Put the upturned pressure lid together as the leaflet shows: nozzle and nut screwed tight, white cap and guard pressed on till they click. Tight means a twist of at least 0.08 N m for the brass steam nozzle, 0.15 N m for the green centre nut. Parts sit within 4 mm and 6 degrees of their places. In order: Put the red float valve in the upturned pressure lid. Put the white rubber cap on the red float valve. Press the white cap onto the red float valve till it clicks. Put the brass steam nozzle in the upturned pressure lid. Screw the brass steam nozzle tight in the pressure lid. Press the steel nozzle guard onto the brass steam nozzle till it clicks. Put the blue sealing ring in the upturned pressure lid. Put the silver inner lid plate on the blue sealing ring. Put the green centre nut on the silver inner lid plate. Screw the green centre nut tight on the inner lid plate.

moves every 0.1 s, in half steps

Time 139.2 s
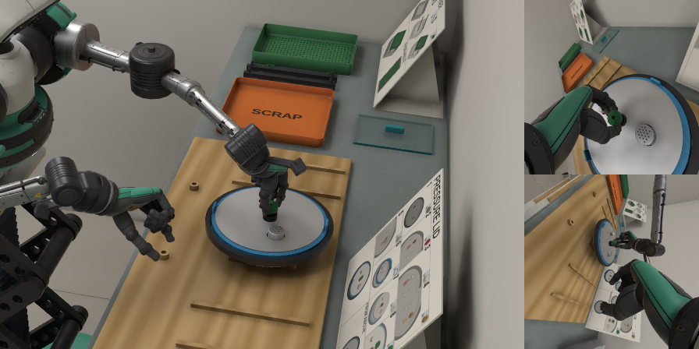C533 R467731548561576476538498592024t515520624i515574626m506543574r490540566l479540559e351705515 L516757619500600500457500410023t516473624i524435625m506436625r490457556l478458551e451706661

hold
hold
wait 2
L502500499500512500500
L502500499500528500500
L502500499499556498500t503480494m500508497
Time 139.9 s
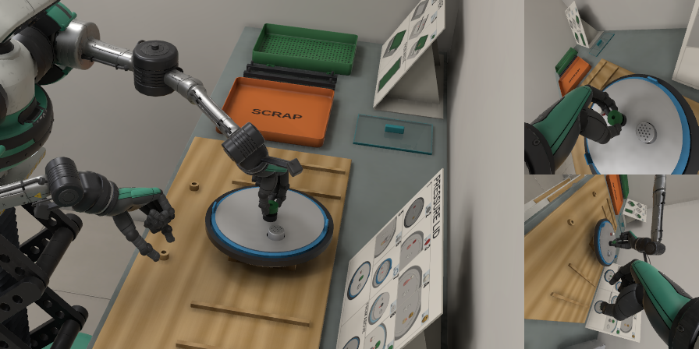C533 R467731548561576477538498592024t515520624i515574626m506543574r490540566l479540559e351705515 L516757619500600500448500414022t516473624i524435625m506436625r490457556l478458551e453705666

L502500499500584500500
L502500499500600500500e527486613
L504500499500606500500t503481495i498511497m500507498
L501500497498608501500
L501500497498608501500t503481494e502500598
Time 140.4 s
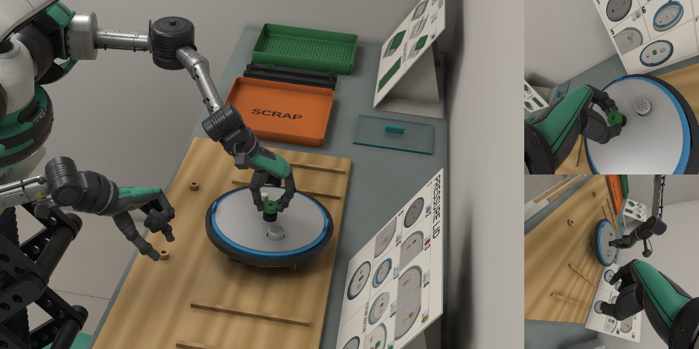C533 R467731548561576477538498592024t515520624i515574626m506543574r490540566l479540559e351704515 L516757619500600500401500487023t515473624i524435625m506436625r490457556l478458551e459704694

L501500497500608500500
L501500496500606500500
L499500496498602501500e493510544
L499500496498594501500
L499500496500590500500
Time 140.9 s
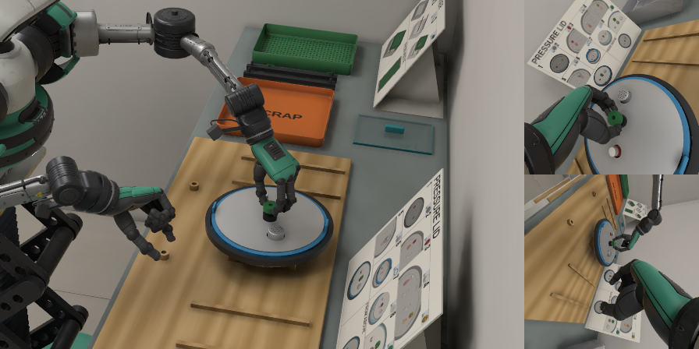C533 R467731548561576476538498592024t515520624i515574626m506543574r490540566l479540559e351704515 L516757619500600501432499574023t516474624i523435625m506437625r490457556l478458551e458706709

L499500496500590500500
L497500497498590501500
L497500497498592501500
L497500499500592500500
L497500497500566500500
